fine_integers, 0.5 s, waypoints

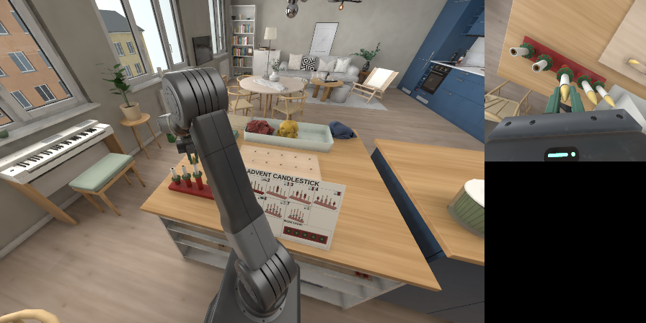R 445 409 241, 0 0 -100, 53 -85 0, 18. Base. Head 15 40. Camera -87 24 755, 74 19 -64, 25 -97 0
44512,40867,24123,-30182,-8665,50,1759,0,0,0,2562,7000

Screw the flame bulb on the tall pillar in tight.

44582,40890,24167,-30266,8408,8,1552,-5,2,-1,2532,6995
